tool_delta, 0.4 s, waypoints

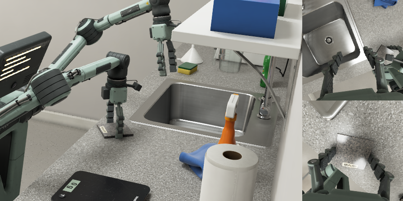R -73 705 1517, 0 100 0, 34 0 -94, 99. L 98 523 1652, 19 97 -17, -46 -7 -88, 70. Camera 1623, 3 36 93, 100 -7 0

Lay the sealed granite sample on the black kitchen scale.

R489534460500500501489 L500500500
